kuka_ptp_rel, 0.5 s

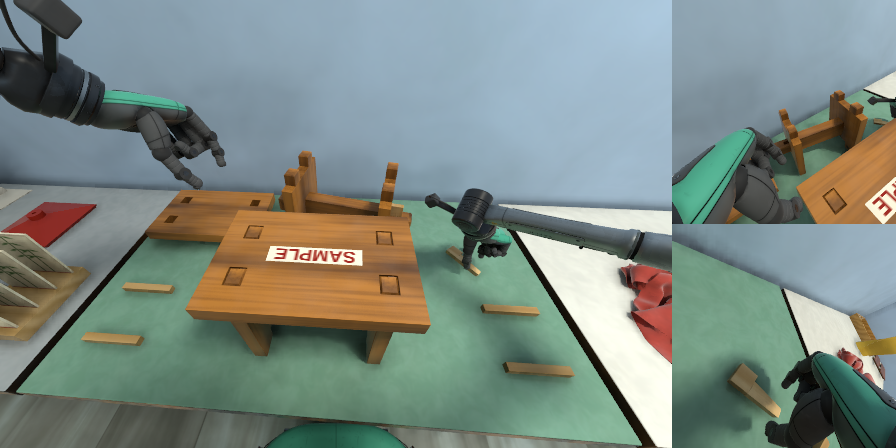R joints 80 56 -96 97 -135 91 -79, 497 -354 841, -19 -10 -98, 55 -83 -2, 30, tips 15 16 124, 15 77 126, 6 44 74, -10 40 66, -21 39 60. L joints 94 79 -69 119 101 -63 34, 453 202 1131, -10 -41 -91, -97 25 0, 29, tips 15 -16 125, 15 -77 125, 6 -43 74, -10 -40 66, -22 -39 60. Torso joints 273. Base. Head 0 39. Camera 126 0 1330, 71 0 -70, 0 -100 0

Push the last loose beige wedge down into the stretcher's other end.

R: PTP_REL {A1 -2.37, A2 -1.73, A3 -0.95, A4 -2.35, A5 -1.98, A6 -2.62, A7 2.16}
R: GRIP(29.5)
L: GRIP(29.6)
